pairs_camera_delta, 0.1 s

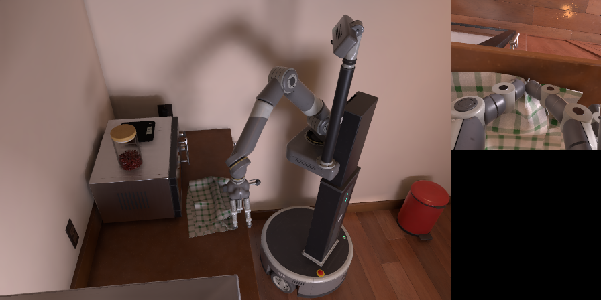R 56 262 1572, 2 77 64, 16 63 -76, 0, tips 0 -13 176, 30 107 171, 0 9 179, -30 100 174. Camera 2166, -1 -77 -64

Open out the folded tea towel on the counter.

position x=+0 y=-15 z=-7 rotation rx=-0.6 ry=-0.1 rz=+0.2 grip=+1 thumb thumb_x=+0 thumb_y=+8 thumb_z=-3 index index_x=+0 index_y=+2 index_z=-1 middle middle_x=+0 middle_y=-12 middle_z=-6 ring ring_x=+0 ring_y=-3 ring_z=+1
